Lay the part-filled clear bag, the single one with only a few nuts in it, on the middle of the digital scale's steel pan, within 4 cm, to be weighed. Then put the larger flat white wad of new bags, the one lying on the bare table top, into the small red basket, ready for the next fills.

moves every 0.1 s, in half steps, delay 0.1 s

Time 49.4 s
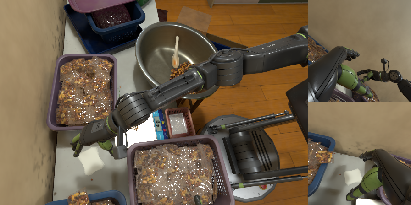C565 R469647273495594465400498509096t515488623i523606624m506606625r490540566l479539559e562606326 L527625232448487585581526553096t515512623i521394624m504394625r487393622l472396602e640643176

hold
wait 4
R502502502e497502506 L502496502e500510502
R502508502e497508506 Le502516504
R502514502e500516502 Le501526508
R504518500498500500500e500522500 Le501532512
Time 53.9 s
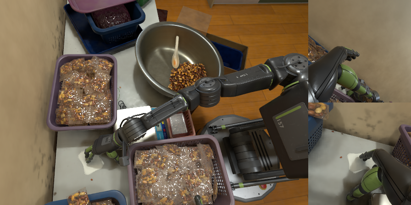C565 R469689272495593465400498509096t515488623i523606624m507606625r490540566l479539559e562643326 L527625232448487585581526553096t515512623i521394624m504394625r487393622l472396602e625692197

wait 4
R502496500
hold
R502496502
hold
hold
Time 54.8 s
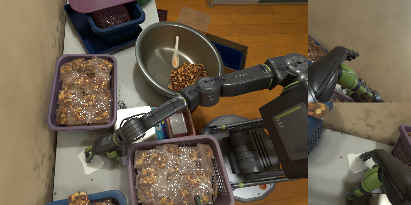C565 R469688273495593465400498509096t515488623i523606624m506607625r490540566l479539559e562643326 L527625232448487585581526553096t515512623i521394624m504394625r487393622l472396602e625692197

Ri498499500m498493500
Ri498496501m498484501
Ri499484504m498484501
Ri502484503m497490502
Ri501484503m496492503
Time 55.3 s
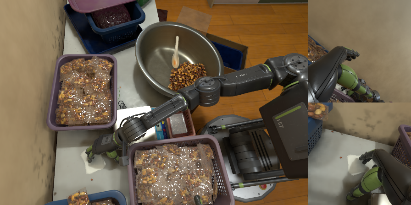C565 R469688273495593465400498509090t515488623i522592628m504592626r490540566l479539559e562643326 L527625232448487585581526553096t515512623i521394624m504394625r487393622l472396602e625692197

Ri500484501m495493503
Ri499484500m495492503
R504506504500500498500i499484499m497490501
Ri499484498
Ri499486498m499492500
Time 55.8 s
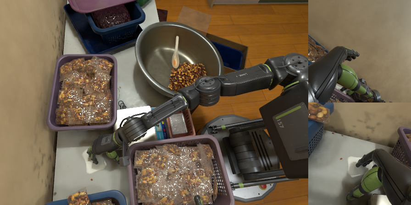C565 R469687272494593465400496508075t515488623i522568628m499588629r490540566l479539559e562642327 L527625232448487585581526553096t515512623i521394624m504394625r487393622l472396602e625692197

Ri499489498
hold
hold
R506506503
hold
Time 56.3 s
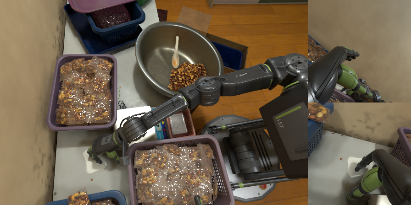C565 R469687272494593465400496508069t516488623i521557626m499587630r490540566l479539559e562642327 L527625232448487585581526553096t515512623i521394624m504394625r487393622l472396602e625692197

R504504502
hold
hold
Ri500498500m503494498
Rm504486498
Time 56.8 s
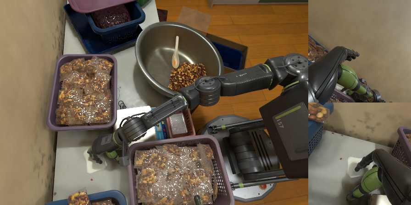C565 R469687272494593465400497508068t516488623i521557626m499584629r490540566l479539559e562642327 L527625232448487585581526553096t515512623i521394624m504394625r487393622l472396602e625692197

hold
R504502502m502491499
Rm501495499
Rm501495498
Rm501494498
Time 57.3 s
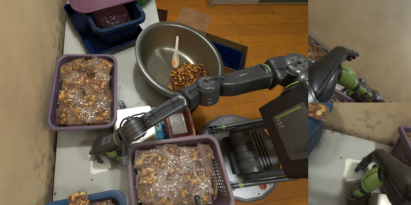C565 R469688273495593465400498509060t516488623i521555626m504571627r490540566l479539559e562643327 L527625232448487585581526553096t515512623i521394624m504394625r487393622l472396602e625692197

Rm501494498
Rm501495498
hold
hold
hold
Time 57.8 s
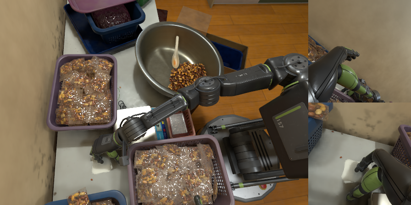C565 R469688273495593465400498509057t516488623i521555626m505564624r490540566l479539559e562643327 L527625232448487585581526553096t515512623i521394624m504394625r487393622l472396602e625692197

hold
R500496500
hold
hold
R502496502
hold
